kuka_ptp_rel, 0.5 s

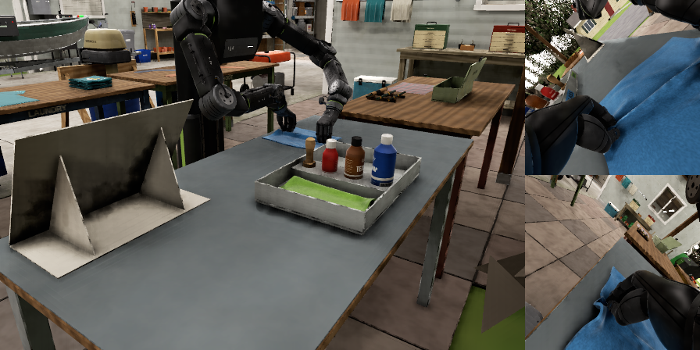R joints 33 16 -89 109 32 -54 2, 239 127 813, 0 3 -100, 3 100 3, 0, tips 13 46 98, 17 51 105, 3 49 104, -11 45 103, -23 46 92. L joints 49 45 -82 93 94 -44 -60, 424 113 814, 0 -3 -100, 3 100 -3, 0, tips 14 -40 100, 16 -53 105, 3 -50 105, -11 -46 103, -23 -47 92. Torso joints 793. Base. Camera 1089 -1217 1260, -54 76 -37, 81 58 0

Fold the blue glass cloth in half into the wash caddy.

R: PTP_REL {A1 0.62, A2 0.06, A3 0.68, A4 2.90, A5 0.12, A6 -2.74, A7 1.21}
R: SET_index({index_x -0.5, index_y -1.8, index_z -0.6})
R: SET_middle({middle_x -0.1, middle_y -1.2, middle_z 0.0})
R: SET_ring({ring_x 0.0, ring_y -2.3, ring_z -0.9})
R: SET_little({little_x -0.1, little_y -1.1, little_z 0.0})
L: PTP_REL {A1 1.21, A2 1.24, A3 0.47, A4 2.59, A5 -0.46, A6 -1.14, A7 2.17}
L: SET_index({index_x -0.3, index_y 1.0, index_z 0.3})
L: SET_ring({ring_x 0.0, ring_y 1.3, ring_z 0.1})
L: SET_little({little_x -0.1, little_y 1.7, little_z 0.0})
